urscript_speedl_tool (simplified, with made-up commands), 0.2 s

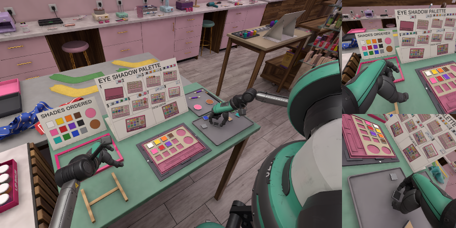R 253 639 669, 0 100 0, -94 0 34, 20, tips 15 22 125, 15 71 126, 6 44 74, -10 40 66, -21 39 59. L -189 551 391, 46 82 34, 60 0 -80, 45, tips 15 -6 124, 15 -87 126, 6 -44 74, -10 -40 66, -22 -39 59. Base. Camera 658, 2 66 75, 100 -3 0

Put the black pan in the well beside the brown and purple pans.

right: speedl(in_tool([0.000, 0.000, 0.000, 0.00, 0.00, 0.00]), a=5)
right: rq_move(224)
right: set_thumb([-0.001, 0.025, 0.000])
right: set_index([-0.003, -0.028, 0.000])
right: set_middle([0.000, 0.000, 0.000])
right: set_ring([0.000, 0.000, 0.000])
right: set_little([0.000, 0.000, 0.000])
left: speedl(in_tool([0.000, 0.000, 0.000, 0.00, 0.00, 0.00]), a=5)
left: rq_move(137)
left: set_thumb([0.000, 0.000, 0.000])
left: set_index([0.000, 0.000, 0.000])
left: set_middle([0.000, 0.000, 0.000])
left: set_ring([0.000, 0.000, 0.000])
left: set_little([0.000, 0.000, 0.000])
set_base([0.000, 0.000, 0.00])
